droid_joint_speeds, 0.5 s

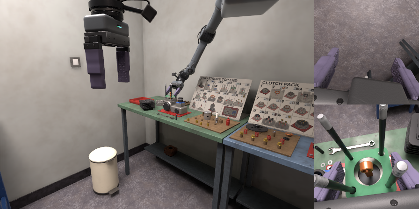R joints 36 58 -105 43 20 55 -122, 404 -495 144, 38 67 -64, 88 -48 1, 81. L joints 8 84 -22 117 -80 -12 118, 325 458 361, 0 0 -100, 0 -100 0, 94. Torso joints 700. Base. Camera 116 790 403, 29 -92 -25, -95 -30 -1

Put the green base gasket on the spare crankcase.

[-0.12, -0.16, 0.12, -0.28, 0.01, 0.11, 0.00, 0.20, 0.00, 0.00, 0.00, 0.00, 0.00, 0.00, 0.00, 0.00, 0.000, 0.000, 0.000, 0.000]
